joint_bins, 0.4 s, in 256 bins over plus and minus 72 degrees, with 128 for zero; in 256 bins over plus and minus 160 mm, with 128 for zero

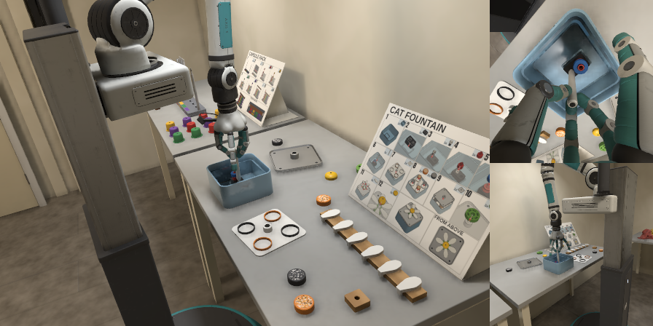R joints -18 50 139 0 -8 29, 322 86 139, 0 0 -100, 98 -18 0, 8, tips 0 -12 145, 88 -29 145, 8 10 146, -7 9 146, -88 -29 145. Torso joints 930. Base. Camera -122 -983 686, 36 82 -45, 87 -46 -14

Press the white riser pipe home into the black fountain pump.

128 130 127 128 127 128 0 128 128 128 128 128 128 128 128 128 128 128 128 128 128 128 128 128 128 128
